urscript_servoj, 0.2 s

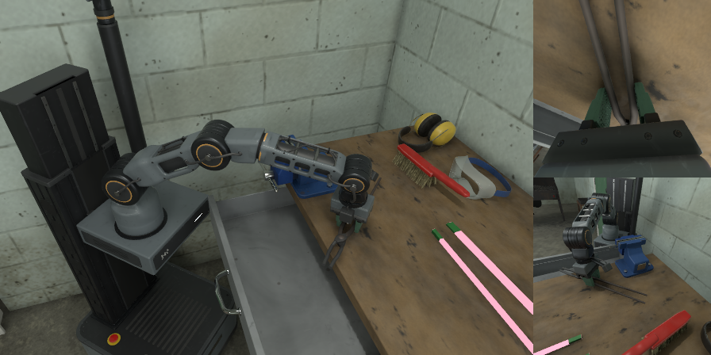R joints -13 53 48 10 77 -77, 653 174 915, 0 17 -98, 100 -2 0, 38. Torso joints 405. Camera 792 -577 1663, -36 69 -63, 89 46 0
servoj([-0.2340, 0.9276, 0.8324, 0.1727, 1.3411, -1.3506])
rq_move(151)
set_torso([0.405])

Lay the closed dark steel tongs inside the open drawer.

servoj([-0.2342, 0.9177, 0.8104, 0.1713, 1.3715, -1.3440])
rq_move(177)
